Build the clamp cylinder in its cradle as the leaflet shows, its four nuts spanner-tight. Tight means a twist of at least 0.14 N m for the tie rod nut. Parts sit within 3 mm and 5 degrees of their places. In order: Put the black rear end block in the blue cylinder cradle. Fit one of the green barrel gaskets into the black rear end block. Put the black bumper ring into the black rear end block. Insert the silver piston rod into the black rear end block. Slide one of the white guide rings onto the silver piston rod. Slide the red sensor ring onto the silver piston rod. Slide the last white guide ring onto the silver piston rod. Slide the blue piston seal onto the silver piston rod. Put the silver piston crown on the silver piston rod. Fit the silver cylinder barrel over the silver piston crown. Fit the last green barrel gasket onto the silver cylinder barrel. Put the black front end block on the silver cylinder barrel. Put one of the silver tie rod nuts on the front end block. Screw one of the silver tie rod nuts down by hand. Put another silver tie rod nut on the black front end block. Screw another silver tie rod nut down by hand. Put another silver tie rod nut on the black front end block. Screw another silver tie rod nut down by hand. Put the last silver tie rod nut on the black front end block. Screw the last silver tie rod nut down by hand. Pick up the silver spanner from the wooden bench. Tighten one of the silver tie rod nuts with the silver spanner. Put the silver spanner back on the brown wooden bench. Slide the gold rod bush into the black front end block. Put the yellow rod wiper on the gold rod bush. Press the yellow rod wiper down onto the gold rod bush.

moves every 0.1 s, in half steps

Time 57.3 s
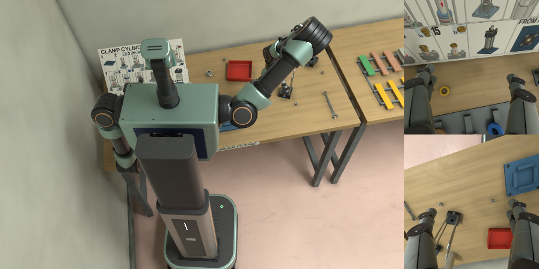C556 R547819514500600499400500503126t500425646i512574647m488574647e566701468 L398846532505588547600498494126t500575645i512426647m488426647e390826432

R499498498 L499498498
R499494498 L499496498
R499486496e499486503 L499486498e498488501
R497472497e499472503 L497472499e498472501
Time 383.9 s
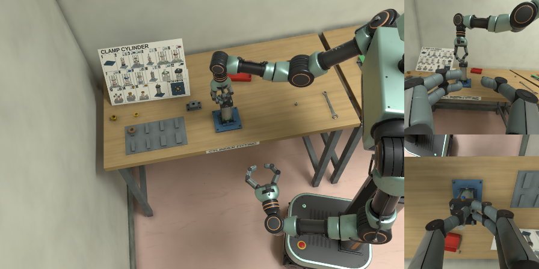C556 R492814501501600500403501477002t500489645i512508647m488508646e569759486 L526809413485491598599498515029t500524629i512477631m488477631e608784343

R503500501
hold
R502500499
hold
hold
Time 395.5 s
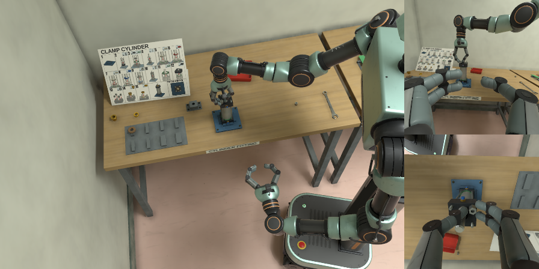C556 R492816501500600500403500475012t500485646i512514647m488514647e570759486 L526809413485491598599498515029t500524629i512477631m488477631e608784343

Rt500505500i500495500m500494500
Rt500501500i500495500m500493499
Ri500495500m500498499
Ri500494500
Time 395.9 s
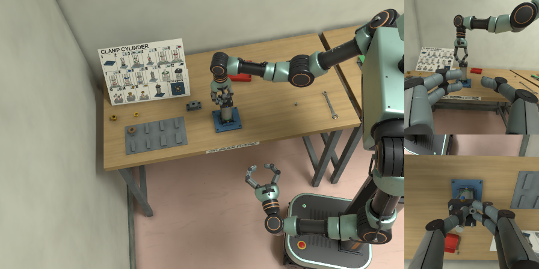C556 R492816501500600500403500475005t500487646i512509647m488509647e570759486 L526809413485491598599498515029t500524629i512477631m488477631e608784343

R504498499500508500500t500504498i500499499m500497498
R504498499500522500500t500508497i500498498m500494498
R504498499500548500500t500509497i500498498m500493498
R504498499500580500500t500507497i500497498
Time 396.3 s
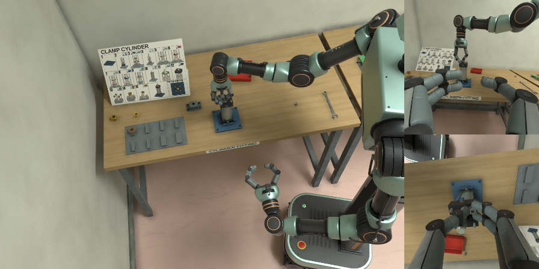C556 R492816501500600500400500492003t500489645i512508646m488508647e570759486 L526809413485491598599498515029t500524629i512477631m488477631e608784343

R501498497500598500500i500496498
R501498497500602500500t500507497m500493497
R502498499500590500500i500495498
R502498499500568500500t500509497m500492497
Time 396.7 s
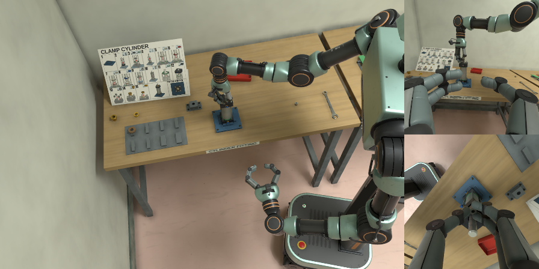C556 R491816500500600500419501558002t500489645i512508646m488508647e569759486 L526809413485491598599498515029t500524629i512477631m488477631e608784343

R502498499500538500500t500504498i500497499m500496498
R504498499501516502500t500499500i500501500m500501500
Rt500498500i500502500m500502500
Rt500497500i500503500m500503500
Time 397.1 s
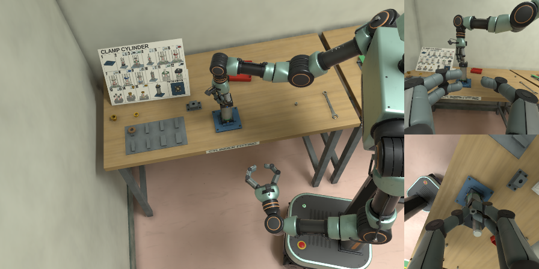C556 R491816500500600500430500572005t500488646i512509646m488510647e569759486 L526809413485491598599498515029t500524629i512477631m488477631e608784343

Rt500496500i500504500m500504500
Ri500504500m500504500
Ri500504500m500504500
Rm500502500
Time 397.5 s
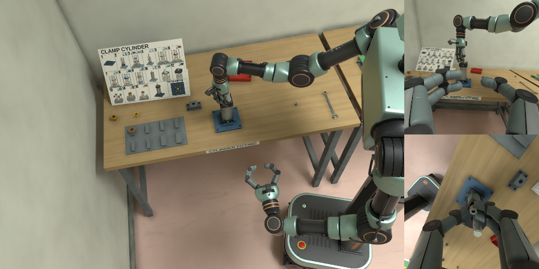C556 R491816500500600500430500571012t500484646i512513646m488514647e569759486 L526809413485491598599498515029t500524629i512477631m488477631e608784343

R503498501500492500500m500502500
R503498501500476500500
R502496499500450500500
R502496499500422500500
